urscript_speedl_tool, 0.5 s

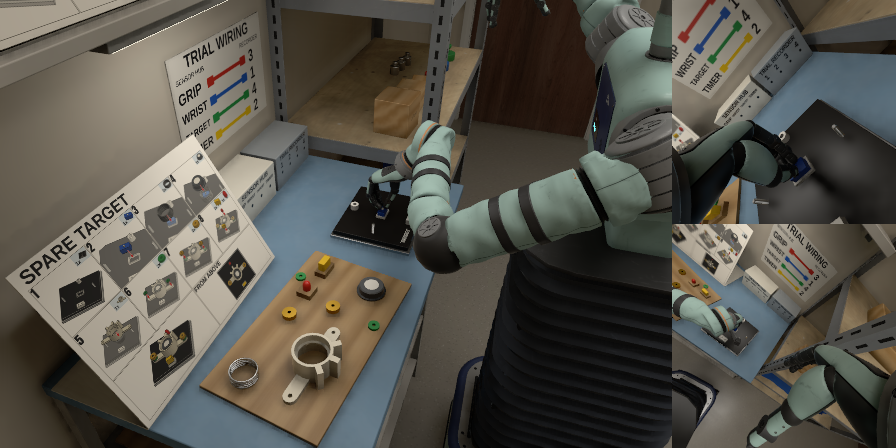R 350 278 1019, 30 94 -18, -81 34 47, 81, tips 13 -10 103, 18 89 104, 3 90 105. L 105 661 937, 1 100 0, 95 -1 -32, 0, tips 13 -34 104, 20 -46 106, 5 -46 105. Base. Camera 712, 0 61 79, 100 0 0

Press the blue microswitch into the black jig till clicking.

speedl(in_tool([0.000, 0.000, 0.000, 0.00, 0.00, 0.00]), a=5) # right
rq_move(0) # right
set_thumb([0.000, 0.000, 0.000]) # right
set_index([0.000, 0.000, 0.000]) # right
set_middle([0.000, 0.000, 0.000]) # right
speedl(in_tool([0.001, 0.001, 0.008, 0.00, 0.00, 0.00]), a=5) # left
rq_move(247) # left
set_thumb([0.000, 0.000, 0.000]) # left
set_index([0.000, 0.000, 0.000]) # left
set_middle([0.000, 0.000, 0.000]) # left
set_base([0.000, 0.000, 0.000])
